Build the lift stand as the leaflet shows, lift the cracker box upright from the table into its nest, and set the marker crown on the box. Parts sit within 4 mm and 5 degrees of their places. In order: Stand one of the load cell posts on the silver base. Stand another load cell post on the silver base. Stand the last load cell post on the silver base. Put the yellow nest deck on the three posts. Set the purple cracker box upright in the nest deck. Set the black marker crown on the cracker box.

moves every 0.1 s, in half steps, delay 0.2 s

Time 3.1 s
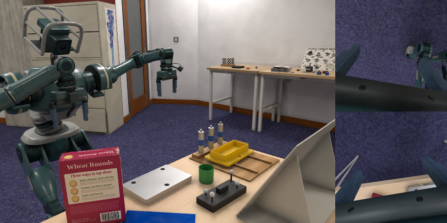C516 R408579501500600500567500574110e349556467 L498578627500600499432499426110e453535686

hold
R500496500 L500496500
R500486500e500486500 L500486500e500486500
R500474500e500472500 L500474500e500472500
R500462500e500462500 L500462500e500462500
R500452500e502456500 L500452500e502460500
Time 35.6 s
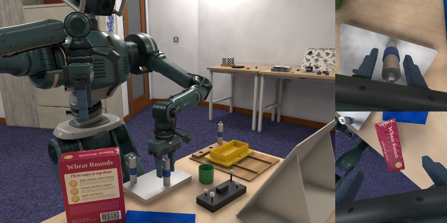C516 R447548428500600501518501402110e375509408 L496612466500600499433499426048e532553532

L502424500
L502432502
L500450500
L500470500
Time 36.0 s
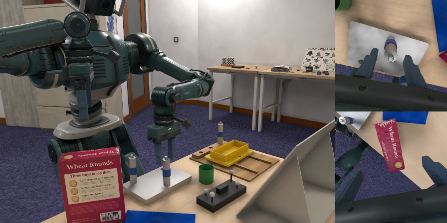C516 R447548428500600501518501402110e375509408 L496598466500600499433499426048e535547531

L498486500
hold
hold
L505500505
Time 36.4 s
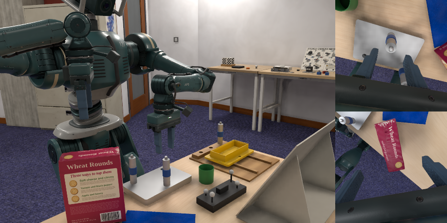C516 R447548428500600501518501402110e375509408 L496592466500600499432499426048e535545530

L509498513
L515498523
L523498534
L532496546
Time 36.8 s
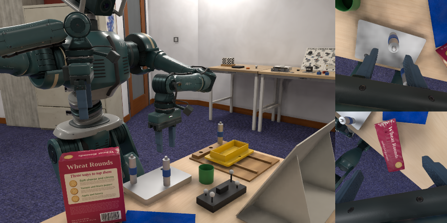C516 R447548428500600501518501402110e375509408 L498592469500600499433499426048e537545533

L539496559
L547496570
L553494579
L553492581
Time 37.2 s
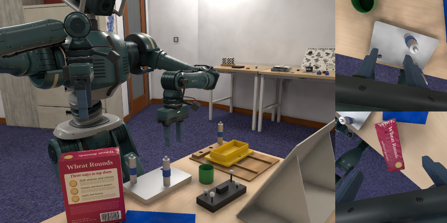C516 R447548428500600501518501402110e375509408 L507591481500600499433499426048e543544547

L553492579
L555492580
L555492580e506472601
L553494581
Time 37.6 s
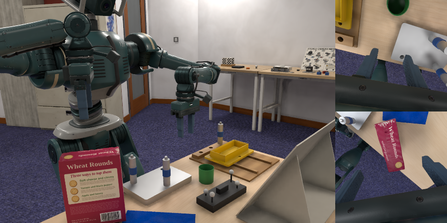C516 R447548428500600501518501402110e375509408 L518589499500600498432499426048e546541568

L555494580
L556494582
L555494579
L555494580
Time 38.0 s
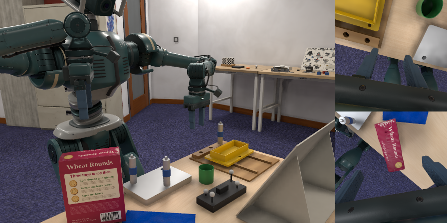C516 R447548428500600501518501402110e375509408 L530587516500600499432499426048e545535590

L555494580
L553494581
L553494579
L550494573
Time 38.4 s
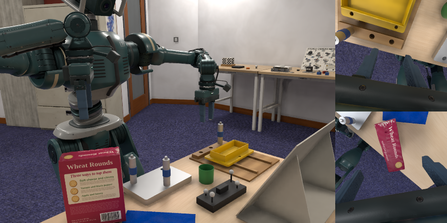C516 R447548428500600501518501402110e375509408 L542586534499600499432499426048e537527609

L547496568
L541500559
L535506552
L527518539
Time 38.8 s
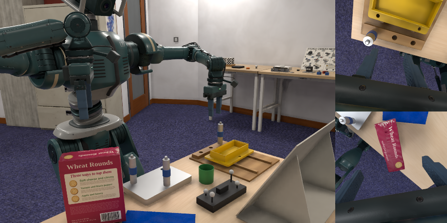C516 R447548428500600501518501402110e375509408 L552585549499600499432499426048e529521620

L521528530
L515542521
L511552512
L505564505
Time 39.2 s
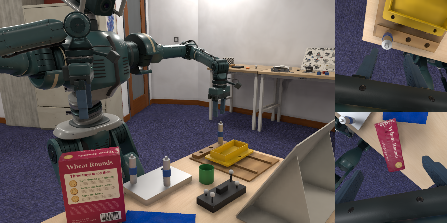C516 R447548428500600501518501402110e375509408 L557591556499600499433499426048e527519623

L500568500
L498564500
L500554500
L500544500
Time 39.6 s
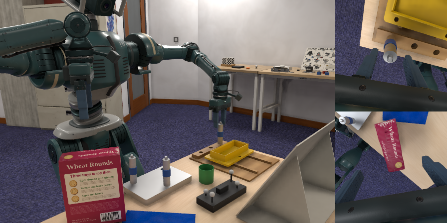C516 R447548428500600501518501402110e375509408 L558605557499600499433499426048e529523620

L502532500
L500522500
L500512498
L500506500
